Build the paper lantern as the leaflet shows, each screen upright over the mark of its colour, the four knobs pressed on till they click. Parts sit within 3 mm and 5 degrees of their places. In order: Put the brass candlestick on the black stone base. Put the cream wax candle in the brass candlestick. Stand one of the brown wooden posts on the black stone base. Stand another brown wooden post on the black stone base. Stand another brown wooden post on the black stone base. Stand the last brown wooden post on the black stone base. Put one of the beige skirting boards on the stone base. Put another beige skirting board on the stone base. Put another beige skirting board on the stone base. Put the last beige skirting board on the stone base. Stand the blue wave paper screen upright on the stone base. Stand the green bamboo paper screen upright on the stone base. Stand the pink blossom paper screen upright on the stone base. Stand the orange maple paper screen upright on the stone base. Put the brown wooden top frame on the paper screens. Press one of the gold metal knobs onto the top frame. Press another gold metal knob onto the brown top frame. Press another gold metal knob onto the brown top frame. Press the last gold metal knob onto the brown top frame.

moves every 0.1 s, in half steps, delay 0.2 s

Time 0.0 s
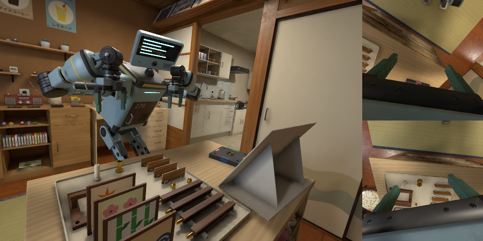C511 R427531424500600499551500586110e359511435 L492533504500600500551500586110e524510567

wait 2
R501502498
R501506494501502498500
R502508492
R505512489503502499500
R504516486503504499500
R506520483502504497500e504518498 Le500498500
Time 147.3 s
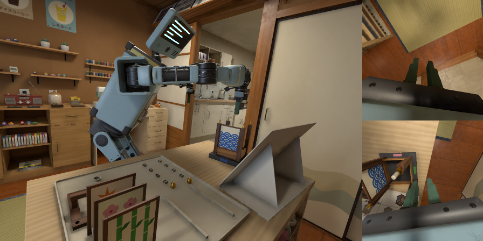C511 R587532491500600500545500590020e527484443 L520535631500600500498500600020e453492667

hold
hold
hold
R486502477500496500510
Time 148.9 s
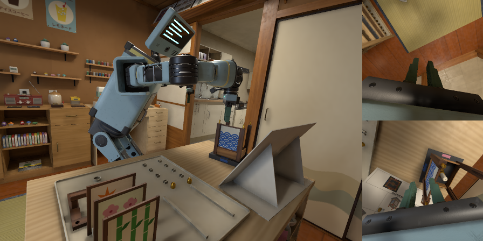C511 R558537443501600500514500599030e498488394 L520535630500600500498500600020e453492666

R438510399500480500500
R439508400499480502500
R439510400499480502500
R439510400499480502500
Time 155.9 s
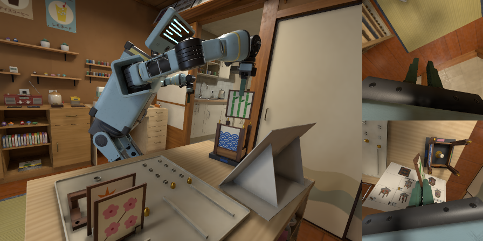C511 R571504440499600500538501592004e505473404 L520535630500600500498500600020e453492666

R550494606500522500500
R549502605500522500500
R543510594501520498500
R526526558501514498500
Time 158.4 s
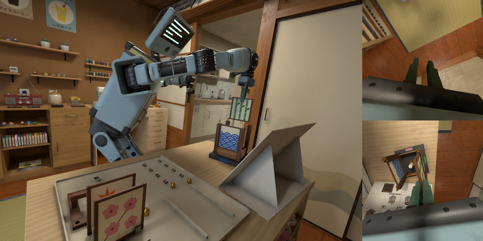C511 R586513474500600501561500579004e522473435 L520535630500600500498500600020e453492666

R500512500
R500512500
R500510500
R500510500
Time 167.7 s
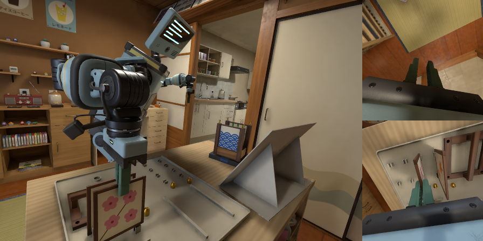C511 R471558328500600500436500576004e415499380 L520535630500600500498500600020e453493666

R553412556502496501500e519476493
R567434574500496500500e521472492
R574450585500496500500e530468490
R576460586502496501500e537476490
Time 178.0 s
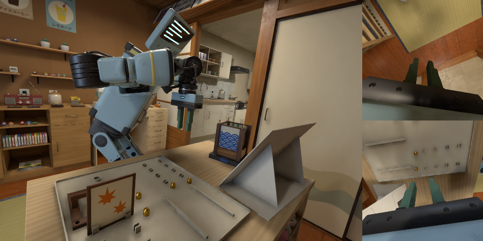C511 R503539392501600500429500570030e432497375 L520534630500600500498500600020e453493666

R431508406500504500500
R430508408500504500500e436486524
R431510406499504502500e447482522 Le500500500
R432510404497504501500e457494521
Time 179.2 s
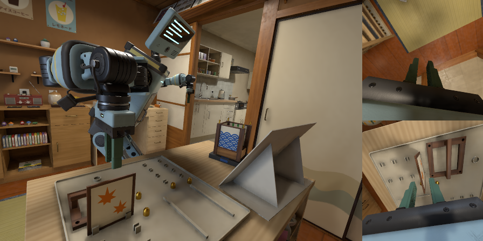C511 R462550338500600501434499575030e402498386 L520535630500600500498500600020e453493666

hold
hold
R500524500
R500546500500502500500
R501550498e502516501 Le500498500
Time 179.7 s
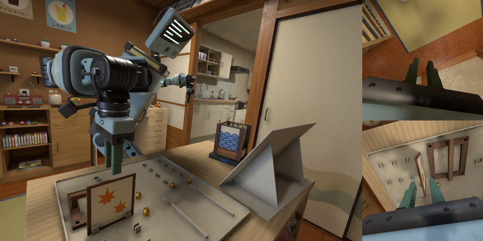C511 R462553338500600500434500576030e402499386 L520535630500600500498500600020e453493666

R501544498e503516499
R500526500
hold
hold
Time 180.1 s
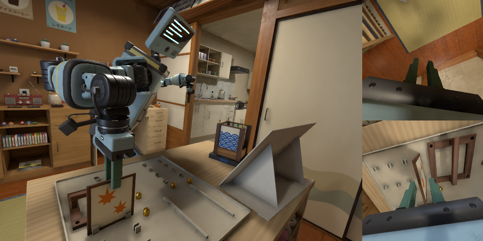C511 R462563338500600500435500576030e403501386 L520534630500600500498500600020e453493666

R500500500498500499470
hold
hold
hold
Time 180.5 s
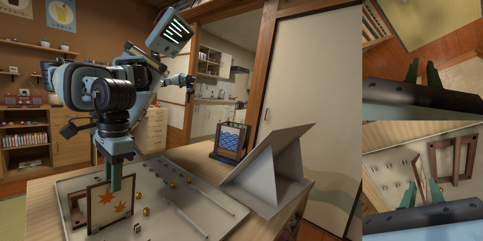C511 R462564338500600500435500576019e403502386 L520535630500600500498500600020e453492666

hold
hold
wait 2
R500474500
R503444502
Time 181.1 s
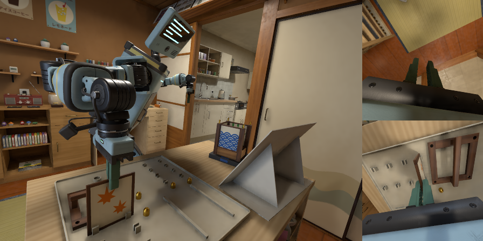C511 R462564338500600500435500576004e403502386 L520535630500600500498500600020e453492666

R511418516e497484501
R523408535e505484496
R542418558502498501500e511488493
R557438579502496501500e515482491
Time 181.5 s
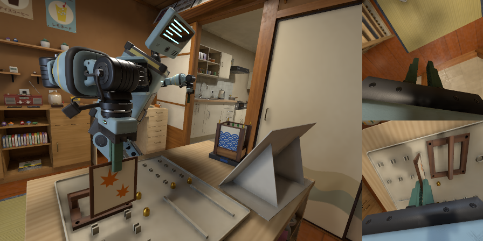C511 R465548341500600499435501576004e402498386 L520535630500600500498500600020e453493666

R562452590502496501500e519468488
R566454592502496501500e525466485
R567456594502496501500e536462482
R567458594503496499500e547474480
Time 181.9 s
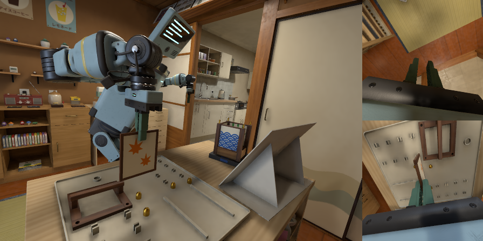C511 R476537357500600499433501575004e405494384 L520534630500600500498500600020e453493666

R566458592501496498500e553476478
R567458590500496500500e564480476
R569458591502496501500e579494473
R571460590502496501500
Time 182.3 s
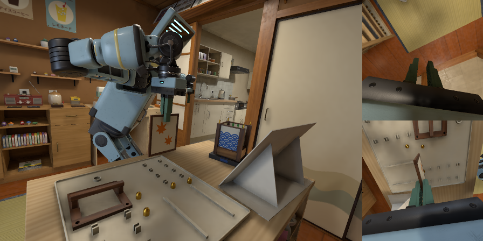C511 R491527377500600499431501572004e414488380 L520534630500600500498500600020e453493666

R573462587501496498500
R577464585501496498500
R581468582500496500500
R585472580500496500500
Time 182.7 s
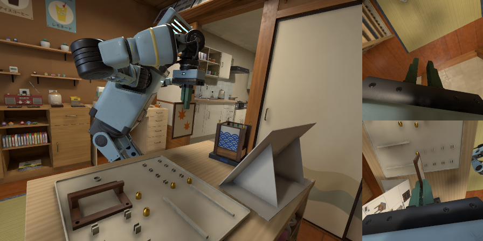C511 R507518396500600499429501570004e434488375 L520535630500600500498500600020e453493666

R590476579500496500500e638514519
R594478576500494500500e629498530
R594480572e617482539
R597484571501496498500e604474545
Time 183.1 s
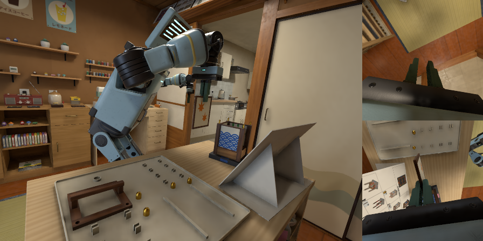C511 R526512413499600500427500568004e464491376 L520534630500600500498500600020e453493666

R599488568501496498500e592462549
R602490563501494498500e581446556 Le500494500
R605494562e576444563 Le499498502
R605496559499496497500e579458574
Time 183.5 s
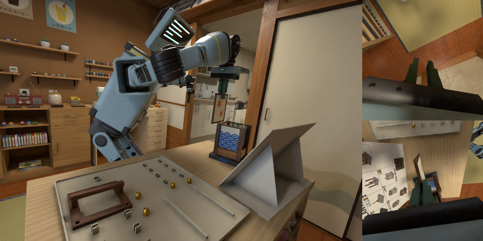C511 R550508430499600500424499565004e492482390 L520534630500600500498500600020e453493666

R605494559499496497500
R603494561499496497500
R602494560501496498500
R595498556501496498500
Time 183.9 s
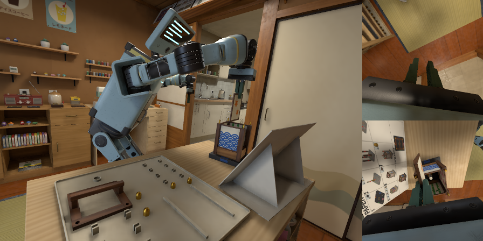C511 R570507442499600500423500563004e505477402 L520535630500600500498500600020e453494666

R573504542499496497500
R547512526
R524512510
hold
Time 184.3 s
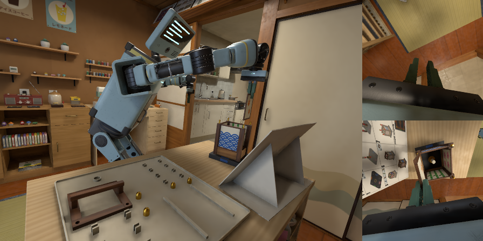C511 R587507453500600499421500561004e519474424 L520535630500600500498500600020e453493666

hold
hold
hold
R498502499
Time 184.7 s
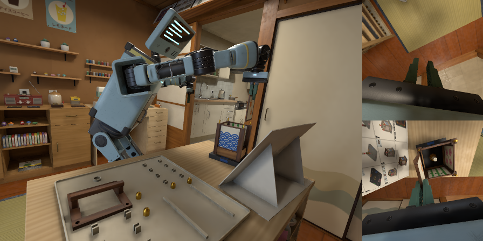C511 R589508453500600500421501561004e520475427 L520535630500600500498500600020e453493666

R498506499
R498510499e499500495
R498512499e495496492
R496512500e498500492
R497512501
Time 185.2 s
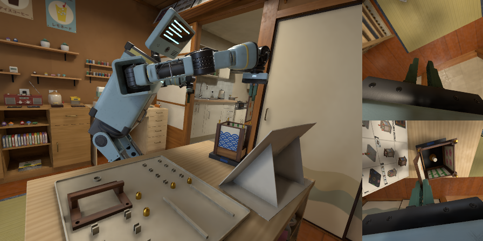C511 R589509453500600500421501561004e520475427 L520534630500600500498500600020e453493666

R498510499
R500508500
R500514500
R500512500
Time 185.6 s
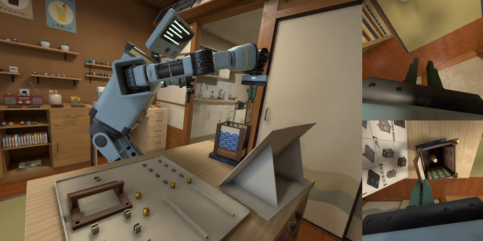C511 R588512453500600500421501561004e519476425 L520534630500600500498500600020e453494666

R500510500
R500510500
R500512500
R500512500
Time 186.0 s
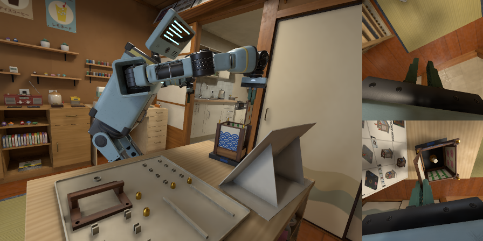C511 R588514453500600500421501561004e519477424 L520535630500600500498500600020e453494666

R500512500
R500512500
R500512500
hold
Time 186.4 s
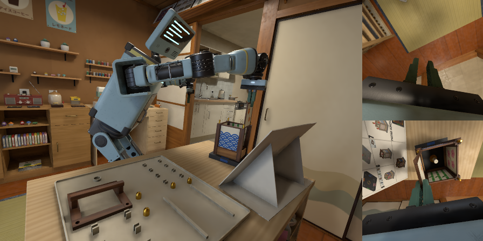C511 R588517453500600500421501561004e519478424 L520535630500600500498500600020e453494666

R500502500
hold
hold
R500522500e499504497 Le497488501
R500548500502500501500e498516492
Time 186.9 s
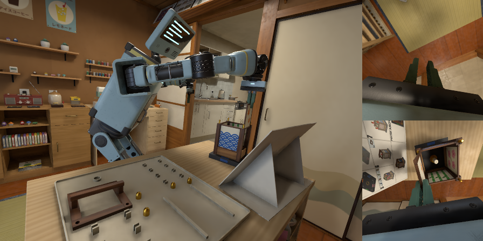C511 R588518453500600499421501561004e519479423 L520535630500600500498500600020e453494666

R500568500e501526491
R498580499
R500576500
R500576500
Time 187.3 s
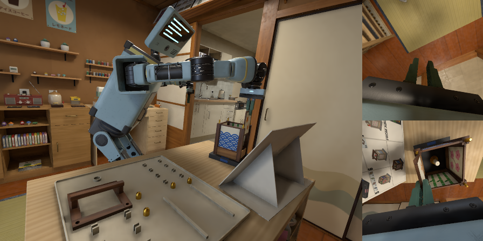C511 R589529453500600500421500561004e519483422 L520535630500600500498500600020e453492666

R500566500
R500552500
R499536502
R499524502
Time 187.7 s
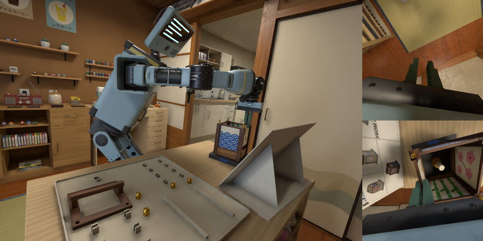C511 R589545453500600500421500561004e519491421 L520535630500600500498500600020e453492666

hold
R500504500
hold
hold
R500500500
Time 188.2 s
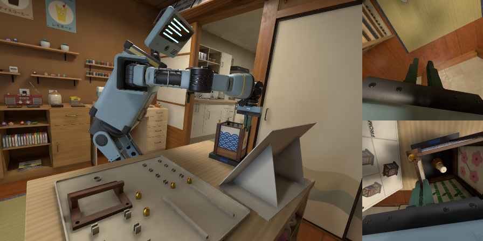C511 R589548453500600499421500561004e519493421 L520535630500600500498500600020e453492666

hold
hold
hold
R500500500500500500516
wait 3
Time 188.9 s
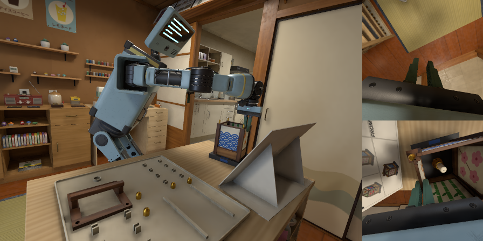C511 R589548453500600499421500561012e519493421 L520535630500600500498500600020e453492666

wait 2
R500476500
R498448499
R493416496
R481404486500502500518
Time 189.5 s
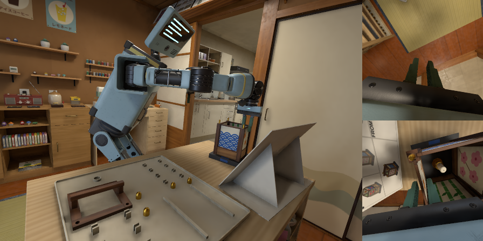C511 R589547453500600500421500561020e519493421 L520535630500600500498500600020e453492666

R449432464500504500500e466466444
R418480443500504500500
R403512432502506501500
R401528432501506503500
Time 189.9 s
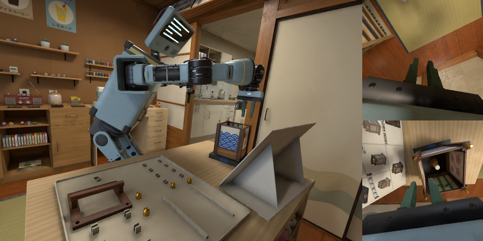C511 R583530449500600500422501562034e515485415 L520535630500600500498500600020e453491666

R400532434501504503500
R400532434501504503500
R398532433501506503500
R400532434502506501500
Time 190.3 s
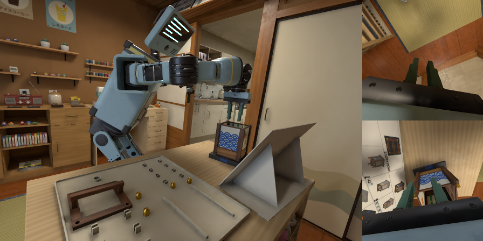C511 R562534435501600500424501565038e498488394 L520535630500600500498500600020e453491666

R401532432502504501500
R401532432499504502500
R401532435499506502500
R401530435
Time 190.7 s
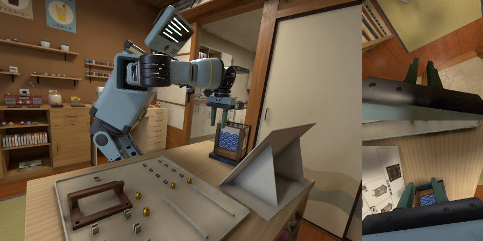C511 R541540420500600500427500568038e475492380 L520535630500600500498500600020e453491666

R401530432502504501500e377500483
R402530433502506501500e376502492
R401530435500506500500e376502504
R403528436500506500500e381498514
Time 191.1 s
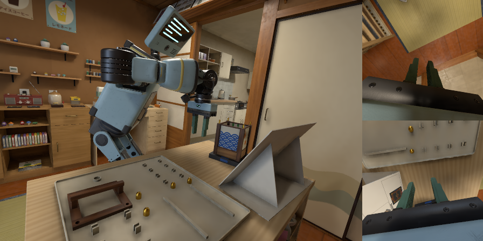C511 R519547406500600500429500570038e449492374 L520535630500600500498500600020e453492666

R404530434e383498522
R402532433499504502500
R404530434500506500500
R402528433500506500500e406494543
